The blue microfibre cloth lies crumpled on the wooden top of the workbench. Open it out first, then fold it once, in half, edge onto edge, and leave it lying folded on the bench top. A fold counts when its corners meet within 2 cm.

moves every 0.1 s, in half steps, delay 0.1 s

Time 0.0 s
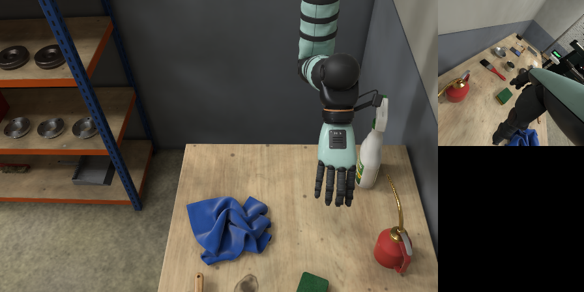C548 R551685385500600500491500400096t515488623i526605624m505606625r484606622l460602603e552681480

hold
B498497500
B494489500
B488477500
B481467500
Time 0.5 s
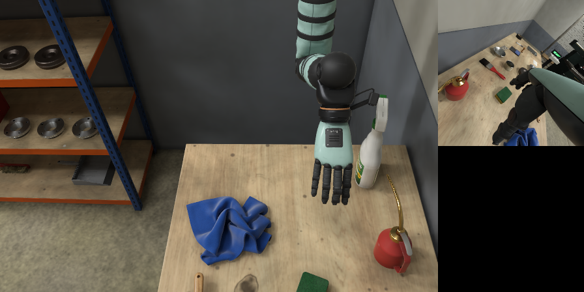C548 R549685387500600500491500400096t515488623i526605624m505606625r484606622l460602603e550681481

B476458500
B473452500
B471448499
B470446499
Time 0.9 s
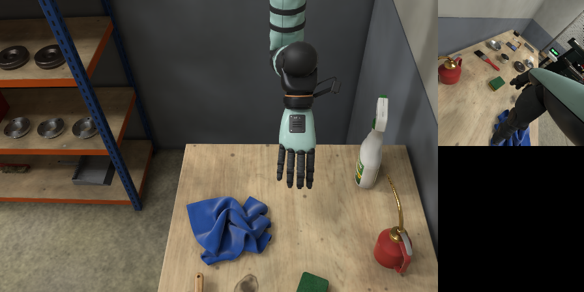C548 R530685400500600500491500400096t515488623i526605624m505606625r484606622l460602603e533681492

B470447500
B472450500
B475456500
B480464500
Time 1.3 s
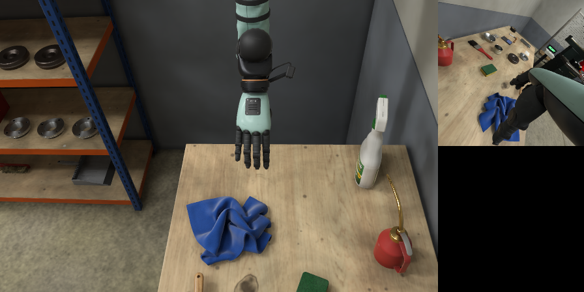C548 R508685415500600500490500400096t515488623i526605624m505606625r484606622l460602603e511681508

B485473500
B491484500
hold
hold
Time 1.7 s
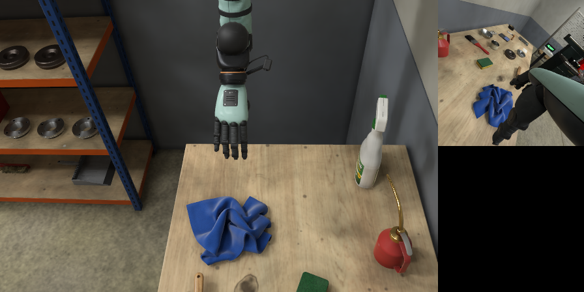C548 R498685422500600500490500400096t515488623i526605624m505606625r484606622l460602603e499681516

hold
hold
hold
R503518494500498500500t500502501i500498501m500498500r500498500l500499501
R504540487500496500500t500505501i499495501m500494500r500495500l501496502
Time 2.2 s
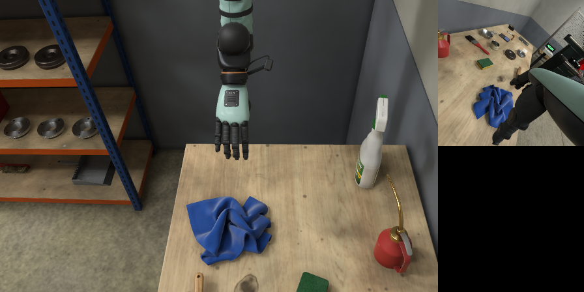C548 R499685421500600500490500400096t515488623i526605624m505606625r484606622l460602603e499681516

R507564483500494498500t500508501i499492501m500491500r501491500l501494503
R507582481500492498500t500510501i499490500m500490500r501490500l502493503
R509592485500492500500t500511500i499490500m500489500r501489500l501494503
R506596491498494500500t500511500i499490500m500489500r501489500l501494502
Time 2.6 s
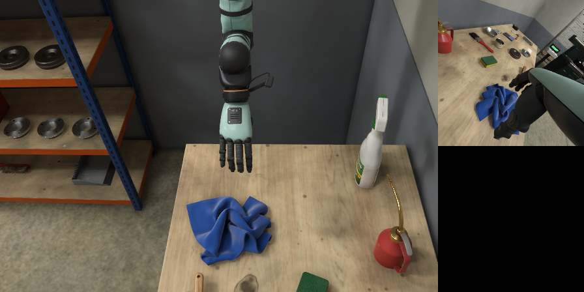C548 R500698418501600501495501400086t515496624i525597626m505598625r485598622l462596606e499681520

R506598499498494500500t500511500i499490500m500489500r501489500l501494502
R506594503498494502500t500511500i499489500m500489500r501489500l502492502
R503578507t500511500i499489500m500489500r501489500l502491501
R501556508500498500500t500511500i499489500m500489500r501489500l502490501
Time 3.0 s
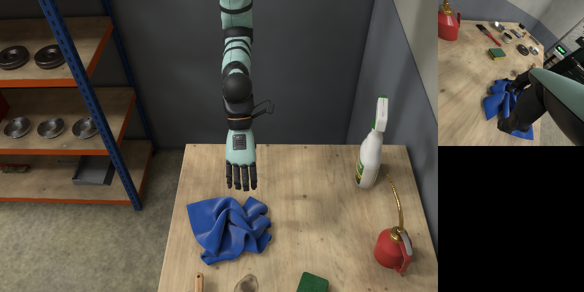C548 R502720417500600500500500400060t515509625i524584626m505584625r486584622l463588609e500681525

R501530506t500510500i499489500m500488500r501489500l502490500
Rt500509500i499489500m500488500r501489500l502490500
R500500500t500509500i499494500m500495500r500495500l502490500
Rt500505500i499494500m500495500r500495500l502490500
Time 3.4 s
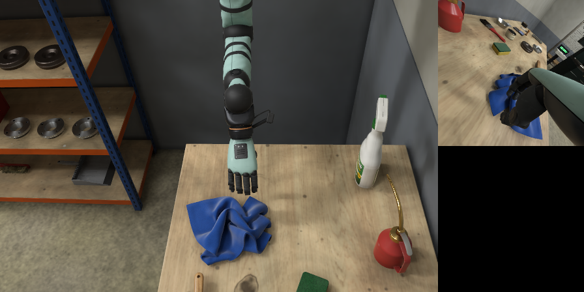C548 R502727418500600501501501400034t515522625i523570626m505570625r487570622l466575610e500681527

Rt500504500m500497500r500497500l501496500
Rt500502499i500497499m500498499l501496500
Rt501512497i499493498m500496499
R500500498t500502500i500500499m500499500
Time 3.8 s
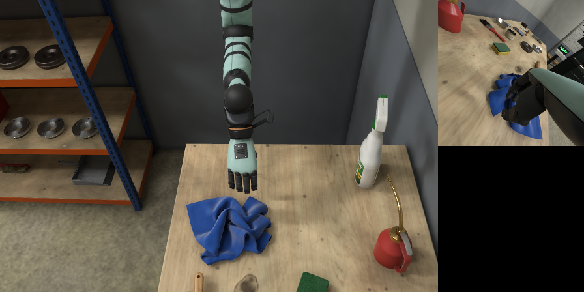C548 R502727418500600500501500400022t515527624i522564626m505565625r488565622l468567610e500681527

Rt500505499i500497500m500498500
Rt499496501i500503501m500501500
Ri500502501m500501500
hold
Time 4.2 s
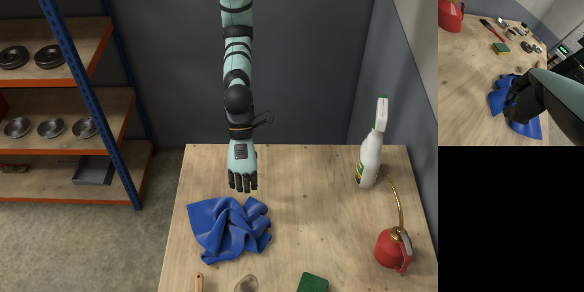C548 R502727418500600500501500400015t516533623i522562625m505563625r488565622l468565610e500681527

R503506496500498500500t500501500i500497500m500497500r500496500l501496500
R504520487500496500500t500503500i500495500m500496500r500495500l501494500
R505534483498496500500r500494500l501494500
R504542489500496500500t500503501i500495500m500496501r500495500l501496500
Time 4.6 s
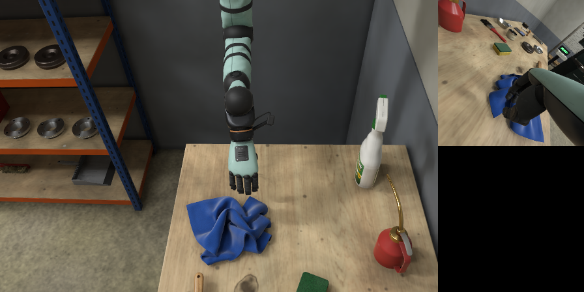C548 R502729416500600500503500400015t515531624i522561625m505562625r488562622l469562610e500681526

R503546496t500503501m500496501
R501546496t500503500m500496500
R500542500t500503499i500498499m500498499
R500532500t500502500i500499500
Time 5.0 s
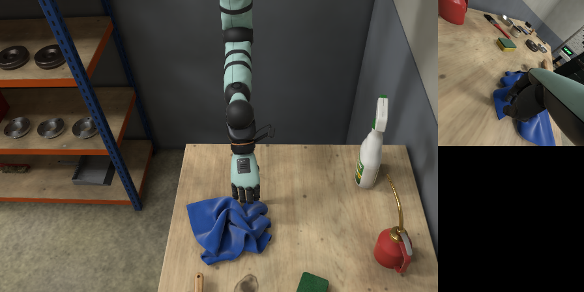C548 R503739415500600501504501400007t515535625i521556625m505557626r488557622l470558610e500681524

R500520500i500501500
Ri500501500
Rt500501500
hold
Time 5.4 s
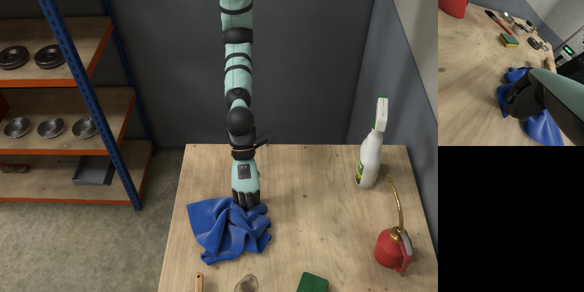C548 R503744415500600500504500400005t515537625i521556625m505557625r488557622l470558610e500681523

hold
R500502500
R500508500
R500510500
R500510500
R500512500
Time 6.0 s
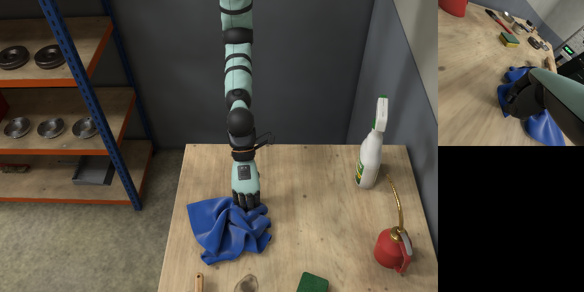C548 R503745415500600500504500400004t515537625i521556625m505557625r488557622l470558610e500681523

R500514502i500500501m500500501
R500500502i500501501
hold
hold
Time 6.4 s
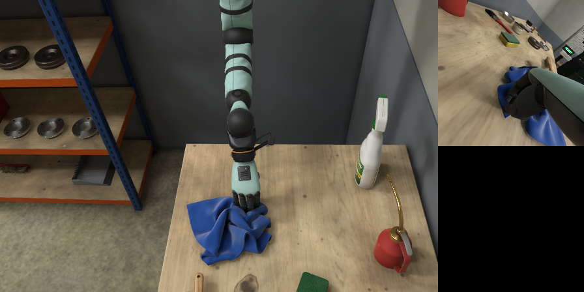C548 R503745414500600500504500400004t515537625i521556625m505556625r488557622l470558610e500681523

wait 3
R502504502i500502500m500501500
R503506505498500502500
R514506513
R529506521
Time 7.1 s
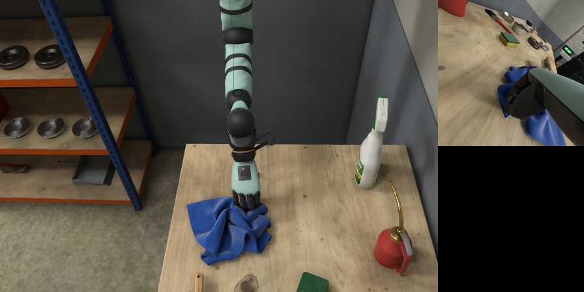C548 R503746415500600499504499400004t515537624i521556625m505556625r488557622l470558610e500681524

R543506530t500499500i500501501
R554506538502502500500
R559506543i500500501
R559506545t500498500
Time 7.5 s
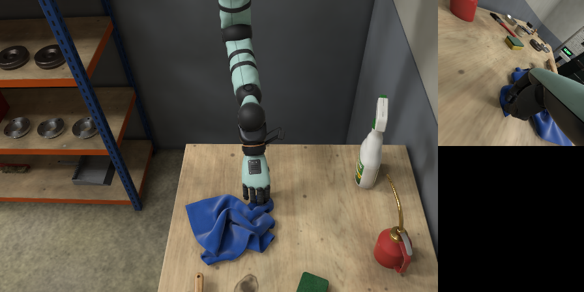C548 R512746420499600499504499400004t515539624i521558626m505557625r488557622l470558610e498681529

R557508547502502498500
R557508547m500500501
R554508550502502500500t500498501i500500499
R553508554
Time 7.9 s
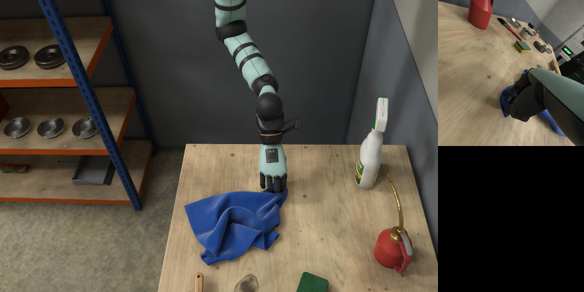C548 R524746429500600499502499400004t515538624i521557626m505557625r488557622l470558610e494680533

R551508556502502500500
R548508553
R541508546
R529504533t501495501i500502500m500504500r500502500l500502500
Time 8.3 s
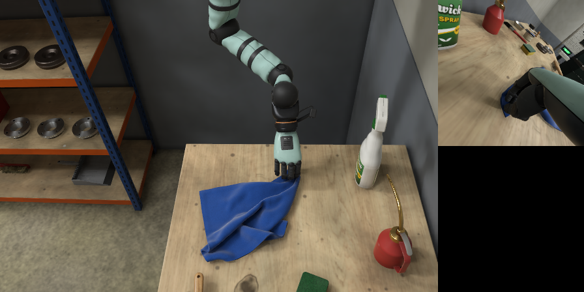C548 R535746440500600499501499400003t515538624i521557625m505556625r488557622l470558610e488680532

R515492519t501492501i500504500m500506500r500504500l499503500
R505476509t501492501i500505500m500507500
R496458499i500503500m500504500r500502500
R483446491t500501499i500501500m500499500
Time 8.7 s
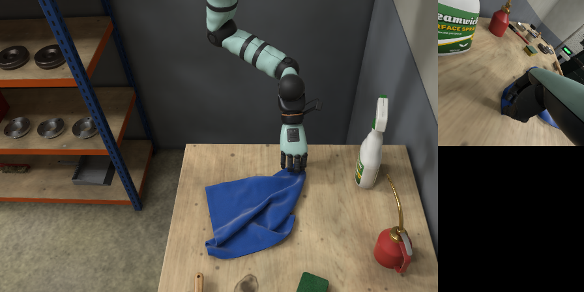C548 R539743444499600499501499400014t516532625i522560625m505561625r488560622l469561610e487680531

R463450481500498500500i500499500m500498500
R446462472500494500500
R436472470500492500500t499501500
R437474468500494500500
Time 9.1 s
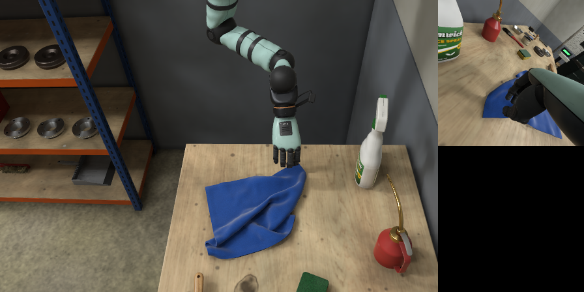C548 R531733440500600500503500400013t516533624i522561625m505561625r488561622l469561610e487679535

R437474468500494500500
R439476467498494500500
R442478472498494500500
R454480476500494500500
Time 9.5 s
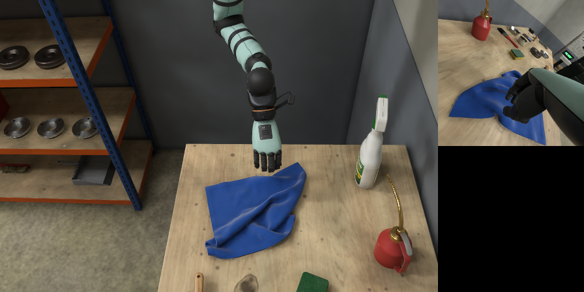C548 R517727433500600500508500400013t515533624i522560625m505560625r488561622l469561610e494679540

R466488484
R483494493
hold
hold
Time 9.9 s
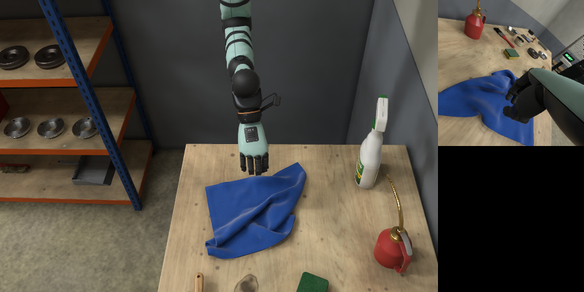C548 R509724430500600500511500401013t515533624i522560625m505560625r488561622l469561610e499680539

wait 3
R500502500
hold
hold
R507506483500498500500t500501500m500499500r500498500l501497500
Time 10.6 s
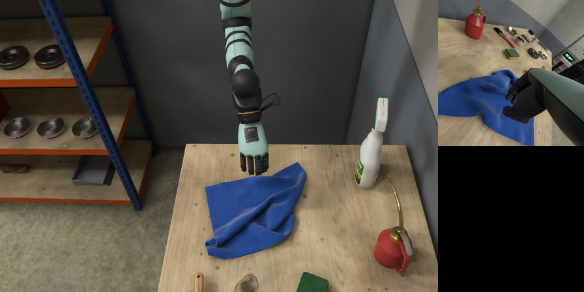C548 R509725430500600500511500401013t515533624i522560625m505560625r488561622l469561610e499680539

R517512462t500504500i500497500m500496500r500496500
R527518438500498500500t501504499i500499500m500499500
R534524425500496500500t502514495i499493498m500496498
R537524415498496500500t500501500i500499500m500498500
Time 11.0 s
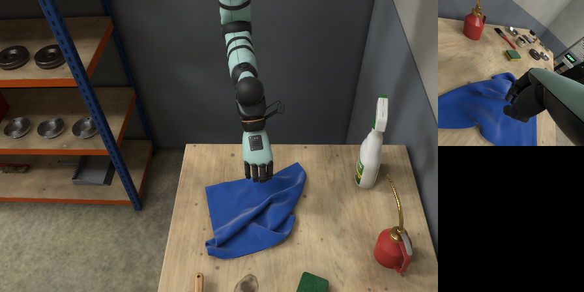C548 R513727422500600500512500401008t515536624i521559625m505558625r488558622l470558610e499681531

R537526417498496500500t500503499i500498499m500498499
R537526419500496500500t501511496i500494498m500497499
R534528423500496500500t499497502i500500501m500500501
R529534438t500503499i500499500m500499500
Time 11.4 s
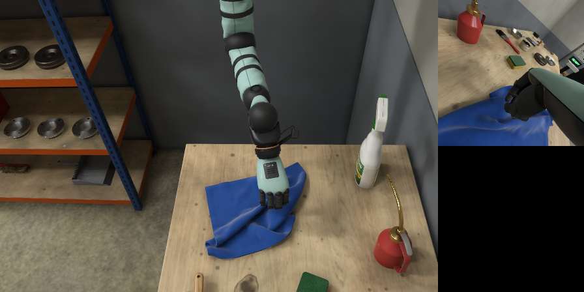C548 R521733403500600500515500401000t516542622i521555624m505556624r488557622l470558610e501681511

R519542461t499493503i500503501m500502501
R509540481i500501500m500501500
R501534494t500495502i500501501
R498528502
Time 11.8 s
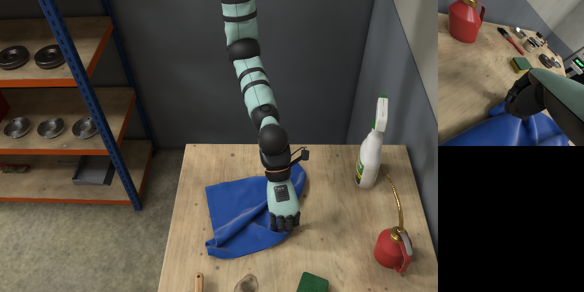C548 R526742393500600500516500401002t515540624i521557625m505556625r488557622l470558610e503679500

R500520500
R505512493500506500500
R511504484500516500500
R517504475500526500500
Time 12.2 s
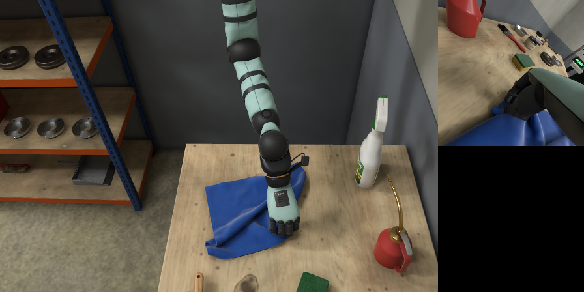C548 R526746393500600500514500401004t515537625i521556625m505556625r488557622l470558610e504679499

R522504467500534500500m500501501
R523504463500536500500
R523504463500536500500i500501500
R521504463500538502500t501501499
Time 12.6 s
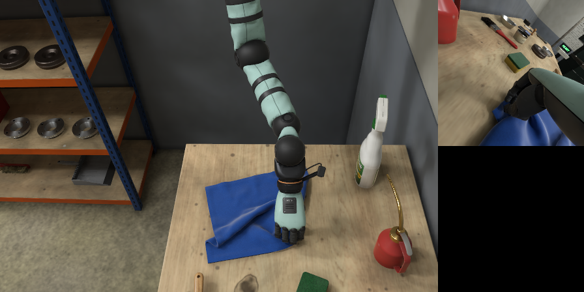C548 R530746386500600500491500400004t514537625i521556625m505556625r488557622l470558610e510676490

R520506465500538502500
R520506465500538500500i500502501
R518504467500536500500
R517504473500528502500
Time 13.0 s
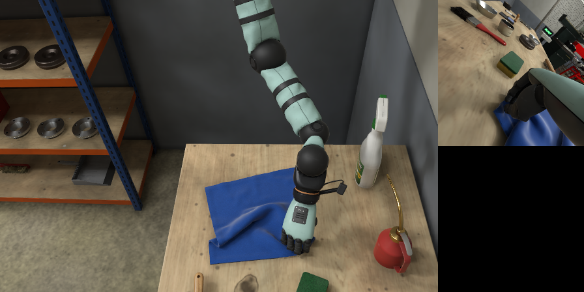C548 R535746377500600500463500407003t515538624i521556625m505555625r488557622l470558610e521667476

R511500482500520502500m500502501
R505486493500512500500t501499501
R498468502t501499501m500502501
R488454510502500500500m500501500
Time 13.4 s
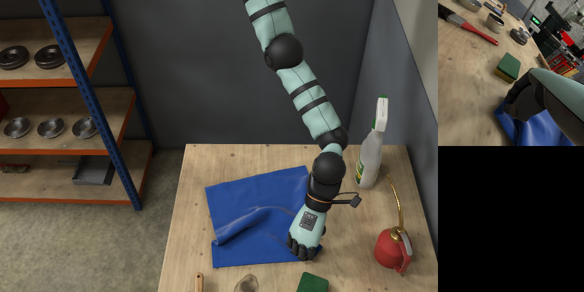C548 R537744373500600499449499414004t515538624i521557626m505557626r488557622l470558610e528658466

R476450522502496500500i500499500m500499500
R454462541500492500500t499500500
R435480558500490500500
R425490566500488500500
